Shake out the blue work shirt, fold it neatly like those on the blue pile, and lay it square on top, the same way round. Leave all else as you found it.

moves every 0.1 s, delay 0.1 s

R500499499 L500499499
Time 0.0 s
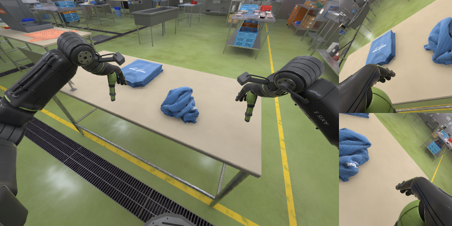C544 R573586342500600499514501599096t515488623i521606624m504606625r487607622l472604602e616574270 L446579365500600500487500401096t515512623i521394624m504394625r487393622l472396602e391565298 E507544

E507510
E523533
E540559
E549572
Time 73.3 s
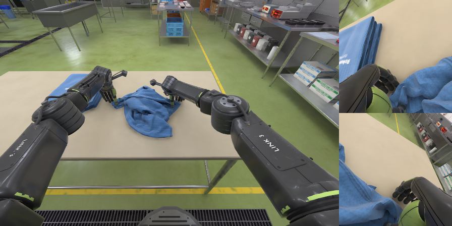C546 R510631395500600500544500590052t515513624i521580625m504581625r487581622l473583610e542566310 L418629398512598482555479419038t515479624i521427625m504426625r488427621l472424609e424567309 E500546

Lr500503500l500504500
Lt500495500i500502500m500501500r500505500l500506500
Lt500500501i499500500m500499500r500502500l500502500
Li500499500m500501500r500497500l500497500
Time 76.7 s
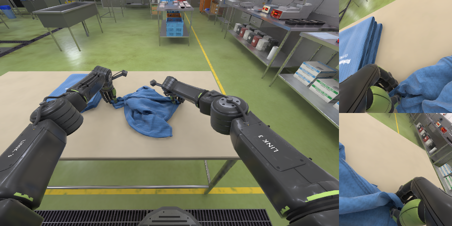C546 R510631396500600500544500590001t516544621i520560624m504560624r487559622l472561610e541566310 L419629397511598483555479419000t516455621i521439625m504441624r488442621l472440609e423567309 E500546

Lt503479489i499516494
Rt502521490 Li500517494r500502500l500502500
R501501498m500494498r500499500 Lt503478489m500507497
Rl500499500
Rt502521489i498483494m500493497r500499500
Lt502477489i498517493r500501500l501501500
hold
Rt502522489i499482493m500493497r500499500l500499500 Li498518493m501508497
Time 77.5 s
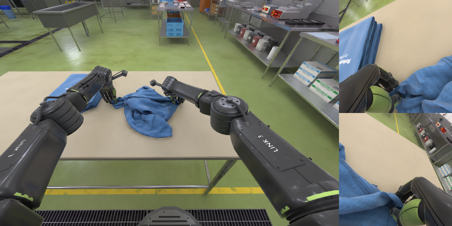C546 R510631396500600501544499590000t517544621i521560625m504559624r487556622l472557610e541566310 L419629398511598483555479419000t517455622i521439625m504441625r488445622l473444609e424567309 E500546

Lt502477488
hold
Lr500501500
hold
Rm500492497
hold
Rr500499500
R501500498t502523488i497482493l500499500 L501497498
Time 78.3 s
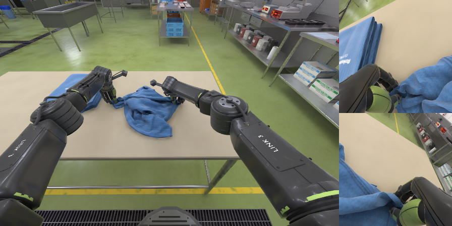C546 R510631396500600501544499590000t517544621i523559625m503559624r487555622l472556610e541566310 L419629398511598483555479419000t516455622i521439625m505441625r488447622l473444609e423567309 E500546

R503492496501499500500 L501490497503501501500
R506481495503497499500e524492505 L502480494505503503500
R509466493505496498500m501493497e534485505 L502469490508505505500e461490485
R512457490506495498500 L503461488511507506500
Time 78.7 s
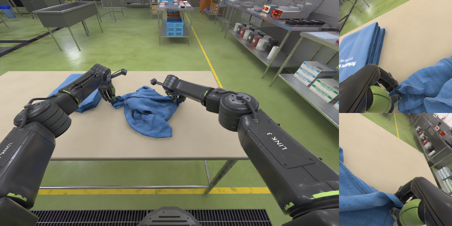C547 R511626394502600504541496591000t517544621i521559626m503558624r487554622l472556610e547564310 L419624396508599488553485416000t516455622i521439625m505441625r488447622l473444609e416567306 E500546

R515454489507495498500 L503458486511508506500
R517455489507495497500 L504458487511508506500
R518457489506494497500 L503459487510508505500l500501500
R520458488506494498500 L503460487509508504500
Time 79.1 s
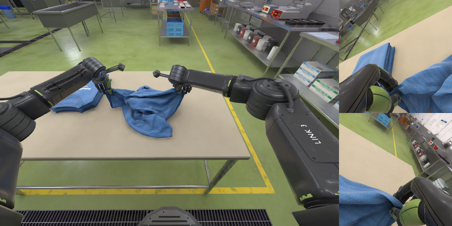C546 R518606391505599515533484593000t517544621i521560626m504558624r487554622l472556610e564553311 L419606392498600505543505410000t517455622i521439626m505441625r488447622l473444609e399561298 E500546

R522459487506494499500 L503460486508508503500
R525460485505495499500 L503460484507508502500
R527460484505494499500 L503459484508508502500e483487484
R528461484506494499500 L503461484507508502500e485487485
